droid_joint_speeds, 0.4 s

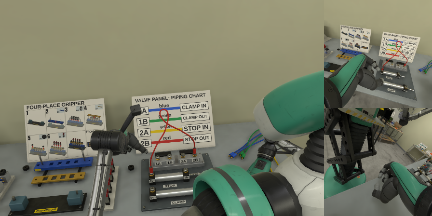R joints 20 38 -27 108 89 -100 -71, 305 -133 904, -19 6 -98, -44 88 14, 8, tips 17 31 107, 18 64 107, 6 43 75, -10 40 66, -21 39 59. L joints -9 62 43 132 85 -77 56, 396 292 1193, 17 -62 -77, -97 -26 0, 15, tips 15 -26 125, 15 -68 126, 7 -44 74, -10 -40 66, -21 -39 59. Torso joints 325. Base. Camera -272 415 1673, 85 -26 -45, -32 -95 -6

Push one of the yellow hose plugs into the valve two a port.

[0.29, 0.60, -0.35, 0.04, 0.28, -0.06, -0.73, 0.91, 0.000, 0.000, 0.000, 0.000, 0.000, 0.000, 0.000, 0.000, 0.000, 0.000, 0.000, 0.000, 0.000, 0.000, 0.000, 0.00, 0.00, 0.00, 0.00, 0.00, 0.00, 0.00, 0.85, 0.000, 0.000, 0.000, 0.000, 0.000, 0.000, 0.000, 0.000, 0.000, 0.000, 0.000, 0.000, 0.000, 0.000, 0.000, 0.000, 0.000, 0.000, 0.000]
